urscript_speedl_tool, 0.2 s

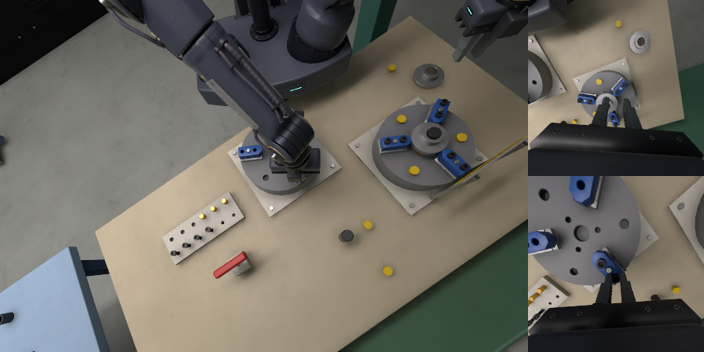R -29 632 199, 1 100 1, 100 -1 -6, 14. L 327 471 383, -1 100 0, 99 1 13, 24. Base. Camera 763, -18 94 29, 98 19 0

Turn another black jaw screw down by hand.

speedl(in_tool([0.000, 0.003, 0.001, -0.01, -0.02, 2.22]), a=5) # right
rq_move(255) # right
speedl(in_tool([0.000, 0.000, 0.000, 0.00, 0.00, 0.00]), a=5) # left
rq_move(198) # left
set_base([0.000, 0.000, 0.00])
